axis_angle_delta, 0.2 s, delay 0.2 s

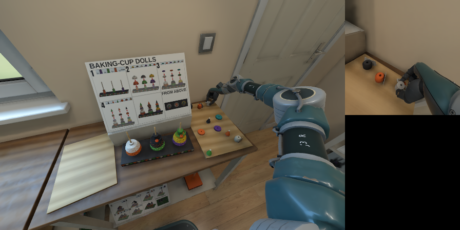R 690 -427 804, 0 25 -97, 99 10 3, 11, tips 15 28 125, 15 64 126, 6 44 66, -10 41 59, -21 41 54. Base. Head -14 43. Camera 134 -26 1283, 71 -18 -69, -25 -97 0

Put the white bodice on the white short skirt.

position: -1.6 0.9 4.4; rotation: 0.00 -0.02 1.00 14.0; gripper: 0.0; thumb: 0.1 0.7 -0.1; index: 0.1 -0.7 -0.2; middle: 0.0 0.0 0.0; ring: 0.0 0.0 0.0; little: 0.1 0.0 0.0
